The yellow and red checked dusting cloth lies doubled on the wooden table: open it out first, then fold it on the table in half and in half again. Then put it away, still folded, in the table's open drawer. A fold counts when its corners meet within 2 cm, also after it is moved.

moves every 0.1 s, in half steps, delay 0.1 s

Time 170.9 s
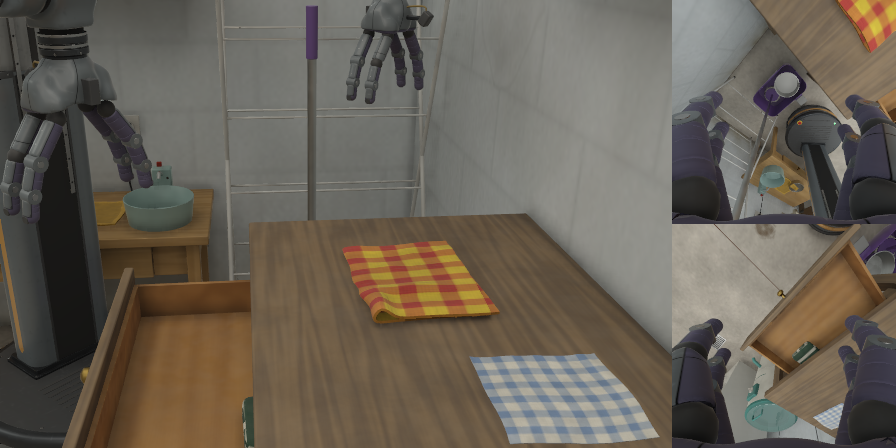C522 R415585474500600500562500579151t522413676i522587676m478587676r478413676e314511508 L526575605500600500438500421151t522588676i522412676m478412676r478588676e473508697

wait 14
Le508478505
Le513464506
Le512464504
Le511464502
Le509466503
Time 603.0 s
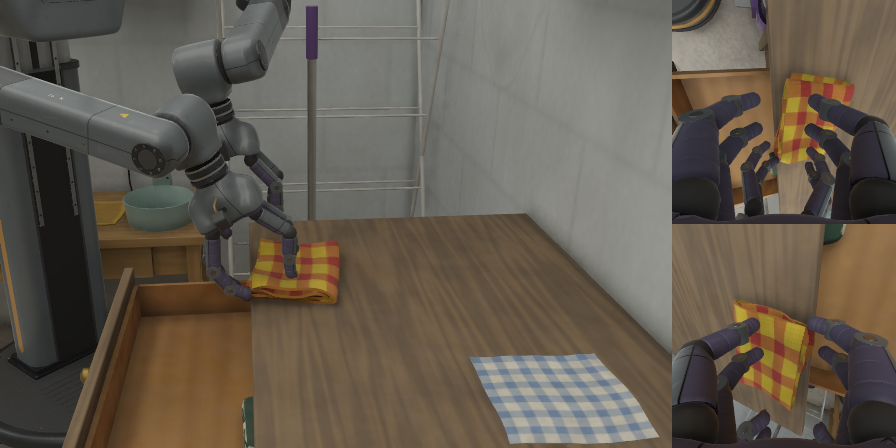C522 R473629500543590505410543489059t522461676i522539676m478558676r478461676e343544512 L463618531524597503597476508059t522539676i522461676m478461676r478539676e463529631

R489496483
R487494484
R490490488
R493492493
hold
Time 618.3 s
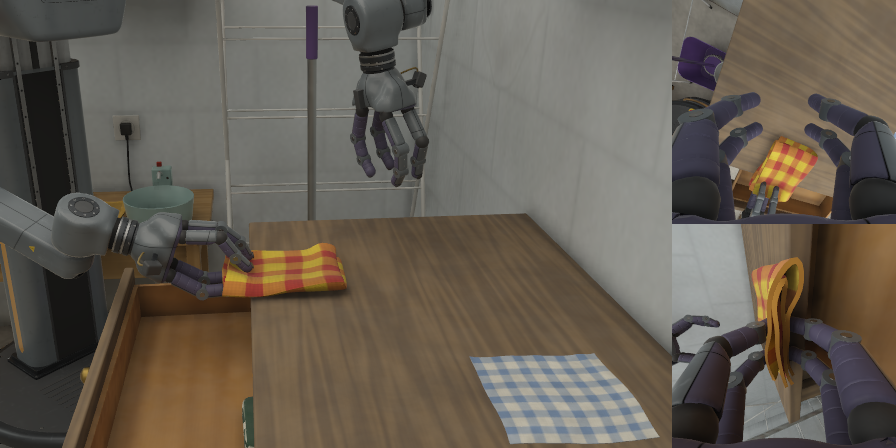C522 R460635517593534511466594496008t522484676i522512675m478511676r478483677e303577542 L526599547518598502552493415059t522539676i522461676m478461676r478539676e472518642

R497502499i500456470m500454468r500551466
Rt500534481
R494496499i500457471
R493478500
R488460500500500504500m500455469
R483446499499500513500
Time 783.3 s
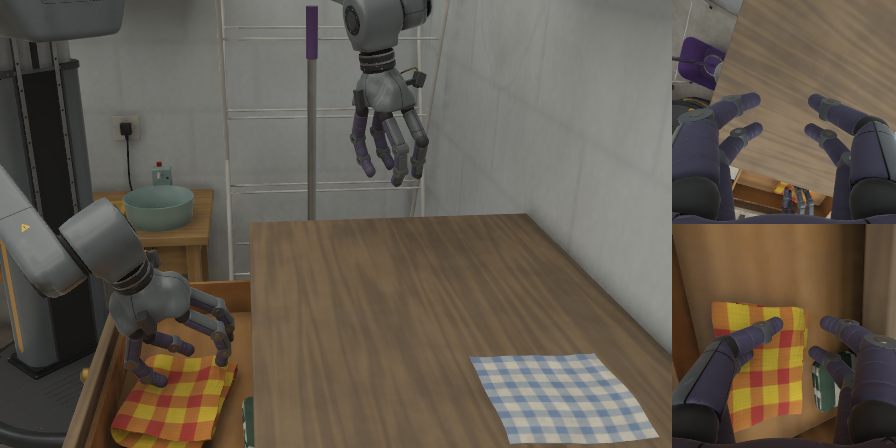C522 R446654480532589532593464505046t522490676i522556676m478544676r478446676e348551518 L526599547518598502552493415059t522539676i522461676m478461676r478539676e472518642

R500474507492500505500
R499472517482500512500
R498480527478500517500
R497488533474502519500
R497496540475502521500
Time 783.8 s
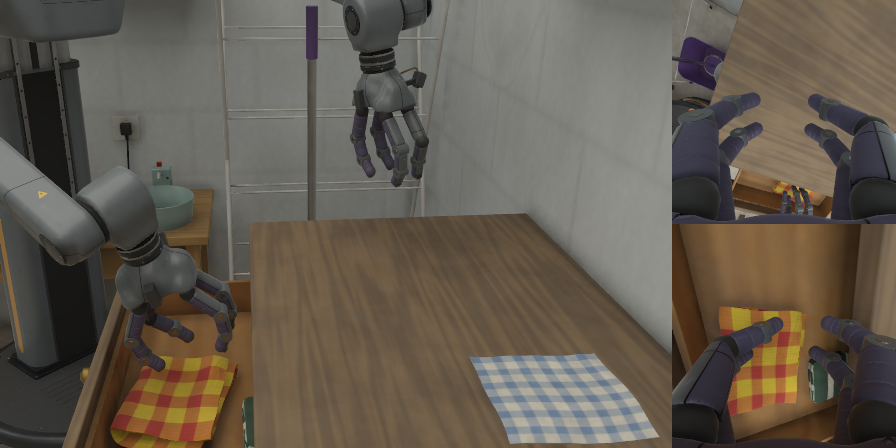C522 R446649483526594521596472508047t522490676i522556676m478544676r478446676e341546512 L526599547518598502552493415059t522539676i522461676m478461676r478539676e472518642

R497498543478500521500
R494500539481500519500
R495502532486500516500
R496502519492500510500
hold
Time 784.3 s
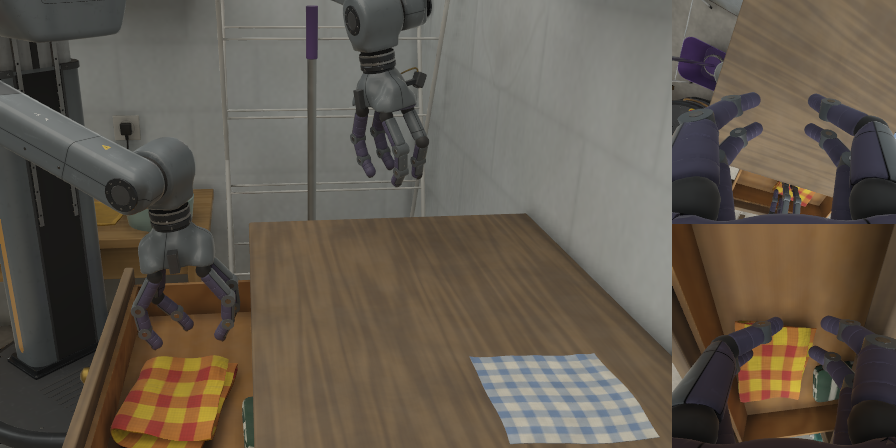C522 R444649493509600502599491511047t522490676i522556676m478544676r478446676e343540510 L526599547518598502552493415059t522539676i522461676m478461676r478539676e472518642

hold
hold
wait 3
R501500502
hold
hold
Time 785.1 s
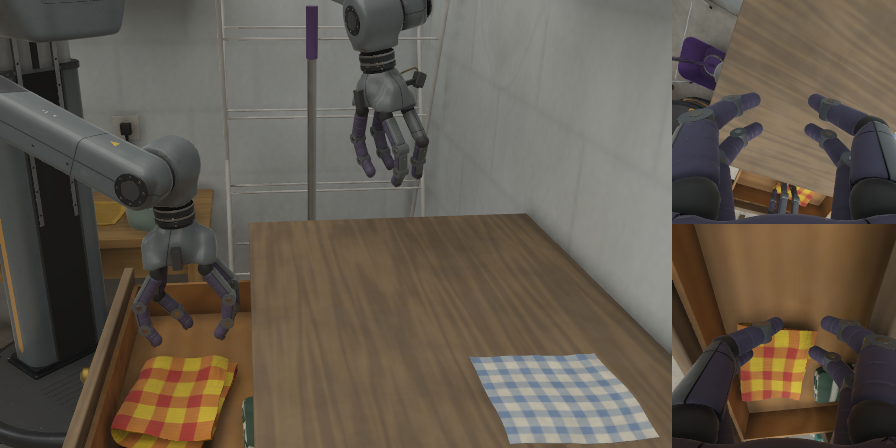C522 R444649494507600501599493511047t522490676i522556676m478544676r478446676e343540510 L526599547518598502552493415059t522539676i522461676m478461676r478539676e472518642

hold
R498502516497500499500
R496504531493500500500
R495508544488500500500
R494510547488500500500
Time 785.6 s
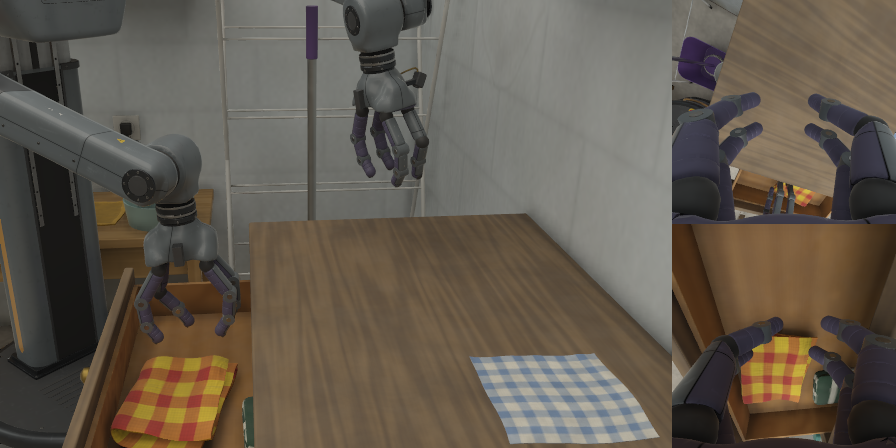C522 R443649498507600497599493511047t522490676i522556676m478544676r478446676e343540510 L526600547518598502552493415059t522539676i522461676m478461676r478539676e472518642

R496510538491500501500e503494498
R498508527493500500500e506502501
R500508526494500502500e489538516
R498510523494500502500e473568529
R495510518493500500500e475568531
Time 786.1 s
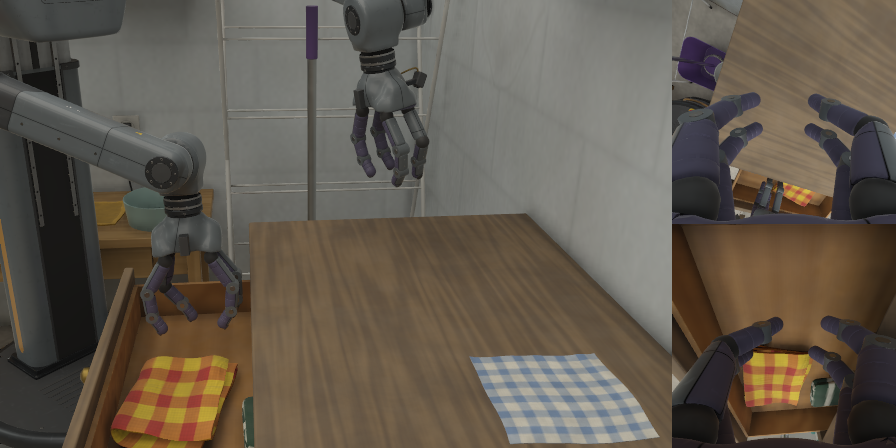C522 R443652507507599489599495512047t522490676i522556676m478544676r478446676e342543511 L526600547518598502552493415059t522539676i522461676m478461676r478539676e472518642

R497510521491500501500e478564536
R499518532488500500500e480576551
R497524535486502500500e480578558
R498522530487502499500e488560551
R500516522490500499500e493540538
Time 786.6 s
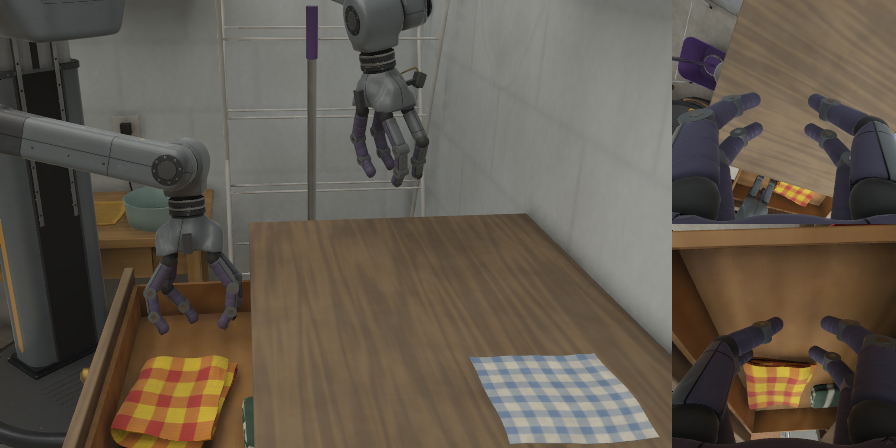C522 R442657514506598480599496512047t522490676i522556676m478544676r478446676e335563523 L526600547518598502552493415059t522539676i522461676m478461676r478539676e472518642

R498510511e499520520
hold
hold
R501500502
R500494500
R500478496504500500500
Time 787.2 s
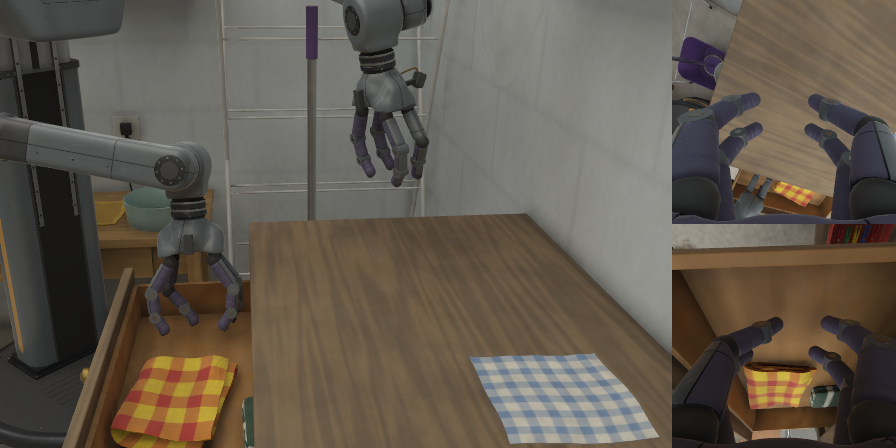C522 R442658516506597476599496512047t522490676i522556676m478544676r478446676e334568528 L526600547518598502552493415059t522539676i522461676m478461676r478539676e472518642

R499460491508500502500
R497444485511500502500
R498434482511500502500
R499426479512500504500
R499422479512500504500
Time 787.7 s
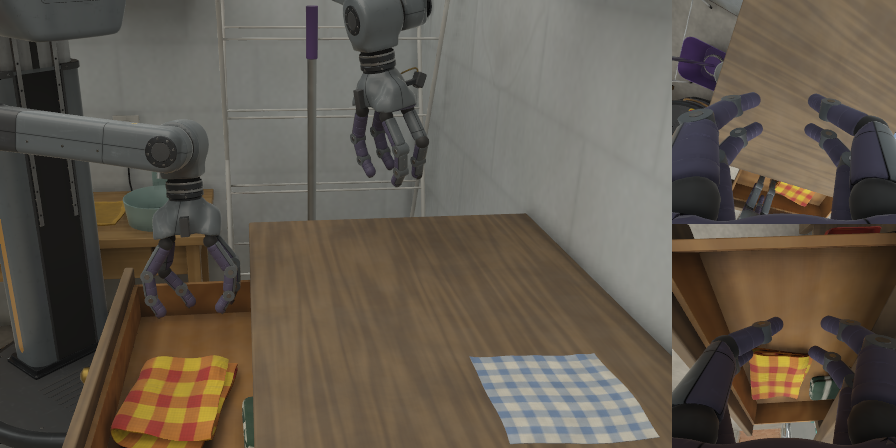C522 R441646513506598484599496512047t522490676i522556676m478544676r478446676e332565524 L526600547518598502552493415059t522539676i522461676m478461676r478539676e472518642

R501420480512500504500
R500420481512500504500
R498420482509500503500
R497420485507500503500
R500418486507500503500
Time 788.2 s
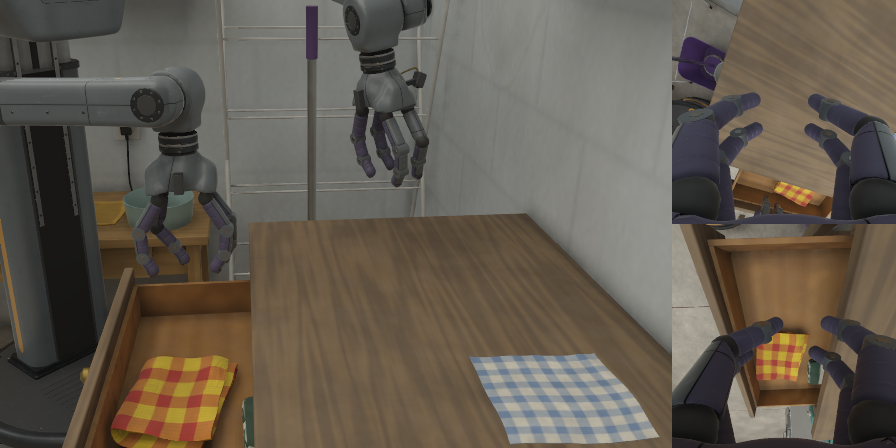C522 R441625508502600494599498512047t522490676i522556676m478544676r478446676e333558519 L526600547518598502552493415059t522539676i522461676m478461676r478539676e472518642

R500422488507500503500
R499428491507500503500
R499438491
R498450494
R500464496501500502500
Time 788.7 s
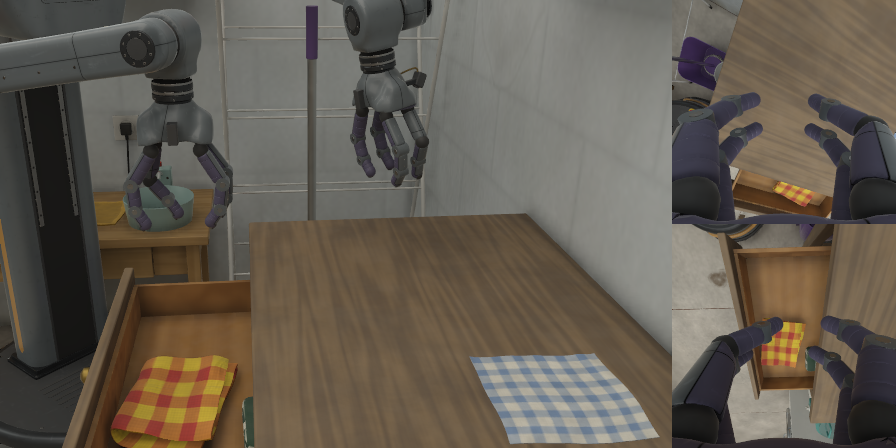C522 R441604505501600499599499512047t522490676i522556676m478544676r478446676e335552515 L526600547518598502552493415059t522539676i522461676m478461676r478539676e472518642

R499482498
hold
R500500500
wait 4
R499500498
hold
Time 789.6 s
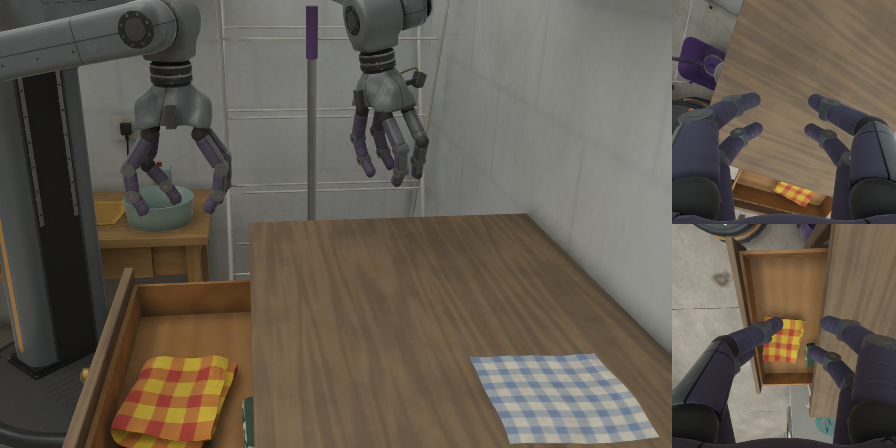C522 R440599505500600500599500512047t522490676i522556676m478544676r478446676e336551514 L526599547518598502552493415059t522539676i522461676m478461676r478539676e472518642

hold
Rt500494500i500506500m500507500r500494500
Rt500485499i500513499m500520499r500485499
Rt500478502m500520499
Rt500474503i500510500m500518499r500488500
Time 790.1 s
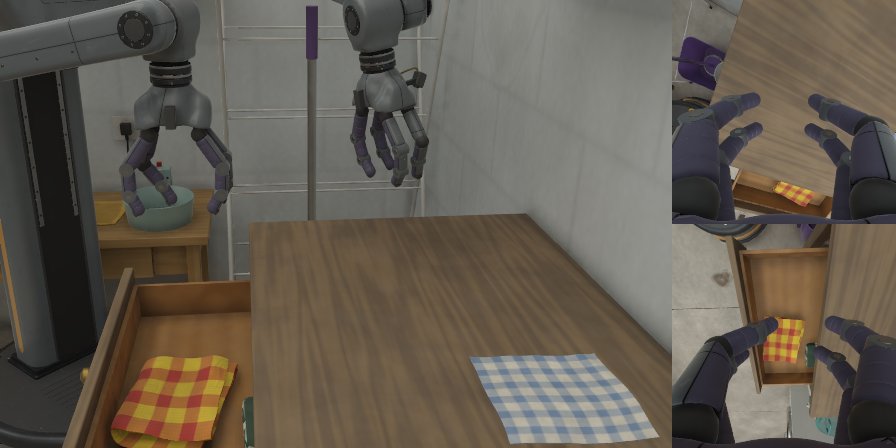C522 R440599504500600500599500512065t522481676i522564676m478556676r478437676e336551514 L526599547518598502552493415059t522539676i522461676m478461676r478539676e472518642

Rt500472502i500507500m500512499r500492500
Rt500474499i500506500m500509500r500493500
Rt500477497i500505500m500507500
Rm500506500
hold
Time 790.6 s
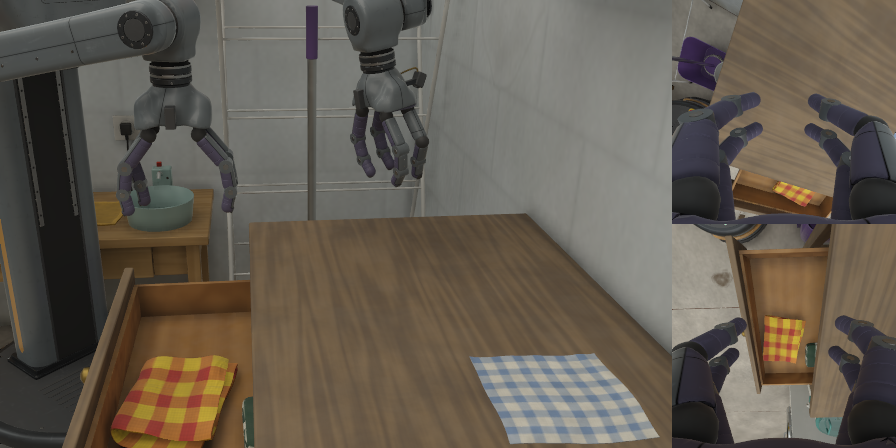C522 R440599504500600500599500512116t522440677i522575676m478573676r478425676e336551514 L526599547518598502552493415059t522539676i522461676m478461676r478539676e472518642

Rm500502500
Rt500499500
hold
hold
hold
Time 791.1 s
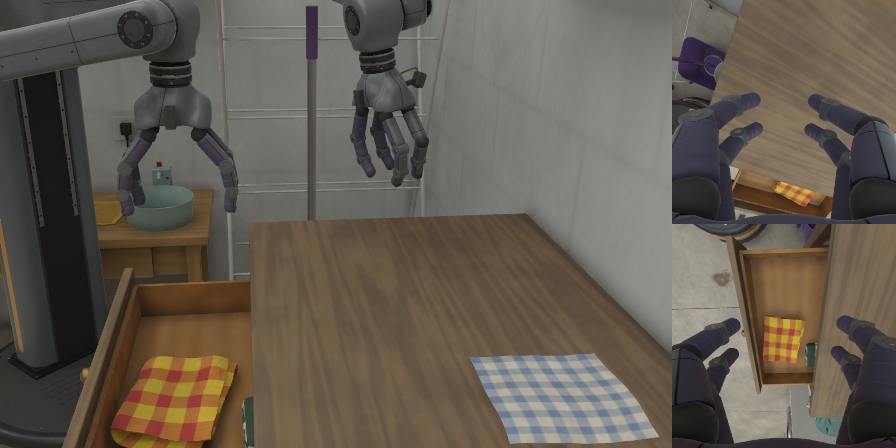C522 R440599504500600500599500512121t522436676i522576676m478576676r478425676e336551514 L526599547518598502552493415059t522539676i522461676m478461676r478539676e472518642

hold
hold
hold
hold
hold
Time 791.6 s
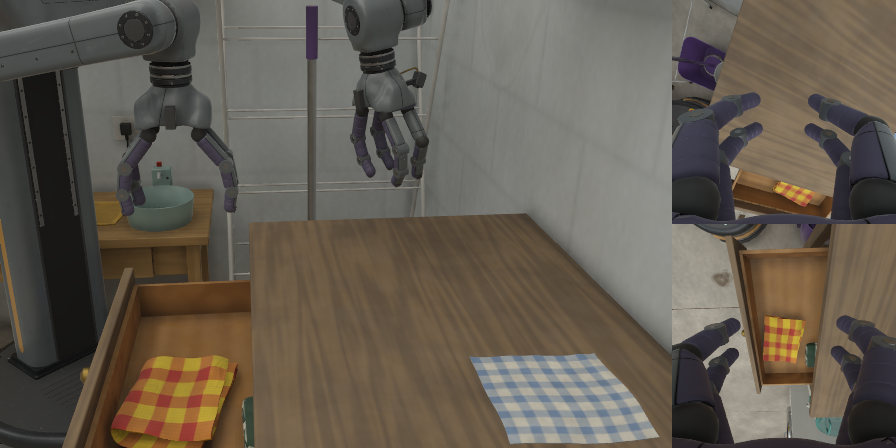C522 R440599504500600500599500512121t522436676i522576676m478576676r478425676e336551514 L526599547518598502552493415059t522539676i522461676m478461676r478539676e472518642

done
